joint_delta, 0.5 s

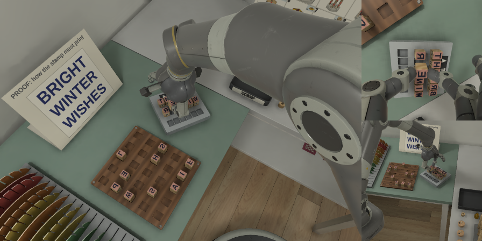R joints -18 41 -20 96 9 42 -17, 689 33 81, 17 -1 -98, 98 -9 17, 17, tips 0 -21 175, 30 95 176, 0 19 178, -30 95 176. Torso joints 754. Camera 310 263 749, 40 -28 -87, -51 -86 5

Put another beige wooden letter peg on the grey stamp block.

R504512505499507486501485t500507498i500500500m500490497r500501500
